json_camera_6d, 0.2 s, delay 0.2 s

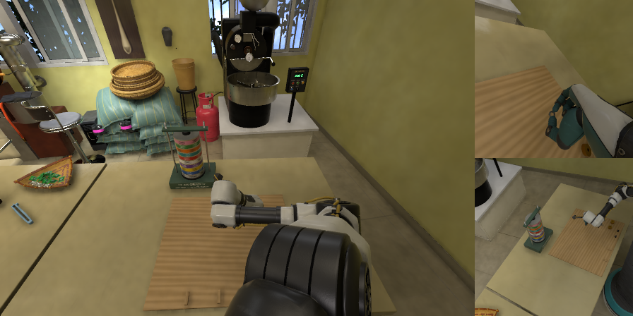R 49 221 781, 1 78 63, 90 -29 34, 3, tips 18 33 107, 18 58 109, 6 45 63, -10 42 56, -22 42 51. Base. Head -62 38. Camera 748, 0 -78 -62
{"arm": {"position": [0.049, 0.221, 0.781], "rotation": [-0.444, -0.557, 0.702, 0.896, -0.287, 0.339], "gripper": 0.003, "thumb": [0.018, 0.033, 0.107], "index": [0.018, 0.058, 0.109], "middle": [0.006, 0.045, 0.063], "ring": [-0.010, 0.042, 0.056], "little": [-0.022, 0.042, 0.051]}, "base": [0.000, 0.000, 0.000], "head": [-1.078, 0.671]}

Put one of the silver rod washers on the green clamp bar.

{"arm": {"position": [0.006, 0.131, 0.794], "rotation": [-0.637, -0.478, 0.605, 0.769, -0.436, 0.467], "gripper": 0.000, "thumb": [0.018, 0.038, 0.104], "index": [0.020, 0.051, 0.105], "middle": [0.006, 0.045, 0.063], "ring": [-0.010, 0.043, 0.056], "little": [-0.021, 0.041, 0.051]}, "base": [0.000, 0.000, 0.000], "head": [-1.076, 0.670]}
